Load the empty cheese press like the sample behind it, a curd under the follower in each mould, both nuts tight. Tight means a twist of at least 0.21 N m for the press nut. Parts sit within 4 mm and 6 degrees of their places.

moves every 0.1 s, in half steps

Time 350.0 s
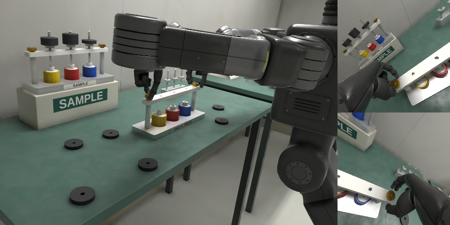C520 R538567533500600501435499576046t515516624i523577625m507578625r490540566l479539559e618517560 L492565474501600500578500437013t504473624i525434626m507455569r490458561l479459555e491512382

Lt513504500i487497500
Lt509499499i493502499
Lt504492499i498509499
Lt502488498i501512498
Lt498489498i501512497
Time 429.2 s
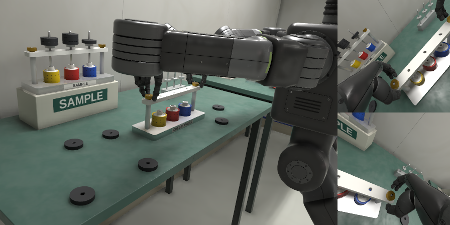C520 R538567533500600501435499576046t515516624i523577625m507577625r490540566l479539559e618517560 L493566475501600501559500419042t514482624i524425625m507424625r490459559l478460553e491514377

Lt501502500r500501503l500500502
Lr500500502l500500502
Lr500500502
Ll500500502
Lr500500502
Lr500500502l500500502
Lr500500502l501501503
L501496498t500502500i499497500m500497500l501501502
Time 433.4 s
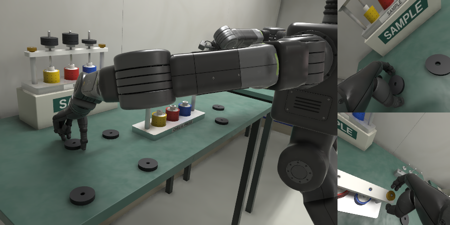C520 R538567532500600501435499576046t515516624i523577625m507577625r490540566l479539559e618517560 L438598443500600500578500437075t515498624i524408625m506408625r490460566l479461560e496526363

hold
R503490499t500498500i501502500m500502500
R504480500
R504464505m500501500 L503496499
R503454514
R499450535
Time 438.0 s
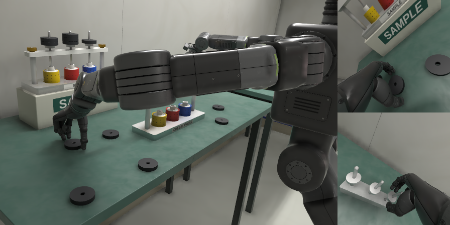C520 R527578608500600501429499570035t515521624i524571625m506571625r490540566l479539559e617525560 L438598443500600500578500437075t515498624i524408625m506408625r490460566l479461560e496526363

Rt500503500i500495500m500495500
Rt500503500i500495500m500495500
Rt500504500i500495500m500495500
Rt500499500i500495500m500499500
Rt500501500i499499500m500499500
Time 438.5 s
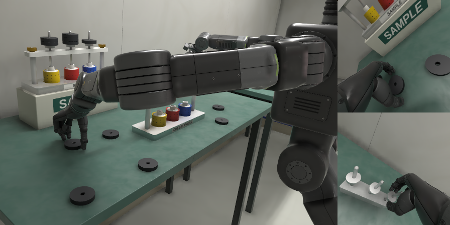C520 R527578608500600501429499570027t515523624i524564626m507565626r490540566l479539559e617525560 L438598443500600500578500437075t515498624i524408625m506408625r490460566l479461560e496526363

Rt500508499i499497499m500497499r500500499l500500499
Rt501516497i499495498m499494498r500500497l500500497
Rt501517496i499493498m499493497l501500497
Rt501517496i499491498m500491497r500500497
R503496499r500500497l501501498
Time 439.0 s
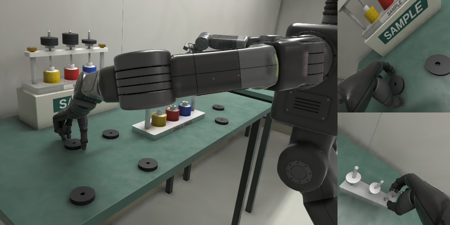C520 R527578608500600501429499570025t515525624i524564626m506565625r490540563l479540556e617525560 L438598443500600500578500437075t515498624i524408625m506408625r490460566l479461560e496526363

R503488499m500491497l500500498
R504478498r500500497l500500498
R502458497t502516496r500500497l500500498
R501442498
R503420499500496500500r500501497l500501498
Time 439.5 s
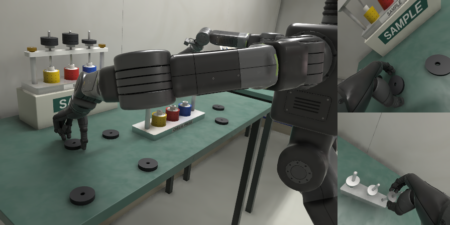C520 R527572608500600501429499570025t515524624i524564626m506564625r490540559l479540553e618522560 L438598443500600500578500437075t515498624i524408625m506408625r490460566l479461560e496526363

R503408499500492500500e497458501
R501400498500490500500e494452498 Le498496503
R500400496500488500500r499501499l500501499
R498402482500486500500
R496410466500484500500
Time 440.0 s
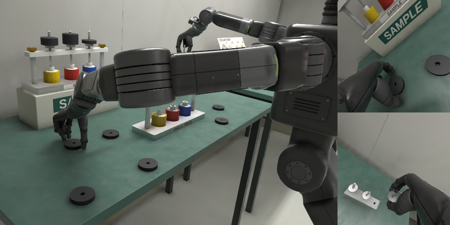C520 R527546607499600501423499563025t515524624i524564626m506564625r490542557l478542551e617511560 L438598443500600500578500437075t515498624i524408625m506408625r490460566l479461560e496525363

R492430442500484500500r500502499
R486456422498484499500
R485480409498486499500e509490501
R482492403500486500500e509492501
R481498400500486500500
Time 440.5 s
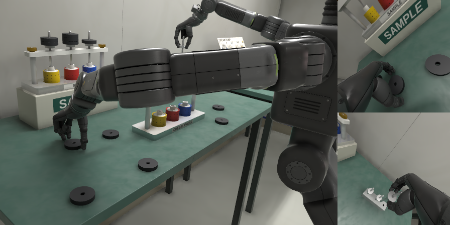C520 R523536587500600501415499552025t515524624i524564626m506564625r490543556l478542551e619507560 L438598443500600500578500437075t515498624i524408625m506408625r490460566l479461560e496525363

R481498400499488502500
R481496400497488501500
R484496404498486499500
R483496405500486500500
R483498405500488500500e478490493
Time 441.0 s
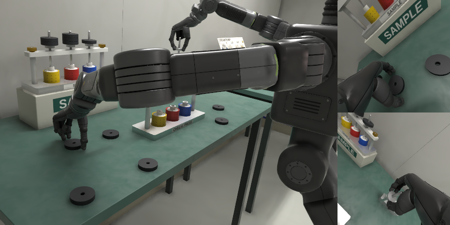C520 R517536561499600501409499541025t515524624i524564626m506564625r490543556l478542551e616507559 L438598443500600500578500437075t515498624i524408625m506408625r490460566l479461560e496525363

R484498404498486499500e473488490
R484496404498486499500e470490488
R484500406499488502500e465496487
R484496404499488502500e463494483
R483496401500486500500e458492480
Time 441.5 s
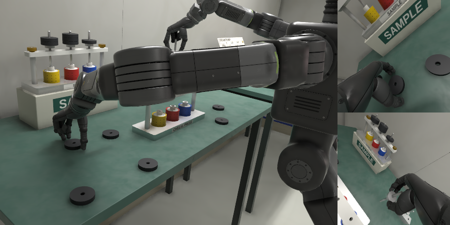C520 R512536536499600501405499531024t515524624i524564626m506564625r490543556l478542551e609504556 L438598443500600500578500437075t515498624i524408625m506408625r490460566l479461560e496525363

R483498401498486499500e455494478
R482496403499486502500e454492475
R483498401499486502500e452492471
R483502401500488500500e448492466
R483500401500488500500
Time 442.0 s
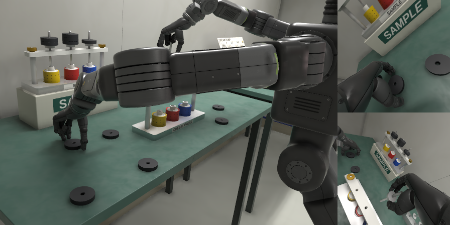C520 R507537512499600500402499520024t515524624i524564626m506564625r490543556l478542551e596502549 L438598443500600500578500437075t515498624i524408625m506408625r490460566l479461560e496525363

R484498406500488500500
R487504418500490500500
R489508433499490502500
R493516445499490502500
R498522463
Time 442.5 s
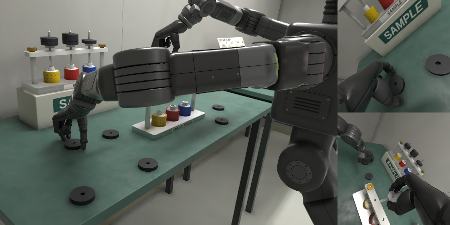C520 R502539489499600500400499509024t515524624i524563626m506564625r490543556l478542551e585503540 L438598443500600500578500437075t515498624i524408625m506408625r490460566l479461560e496525363

R501528479500498500500
R503526492
R503516499
R504506500
hold
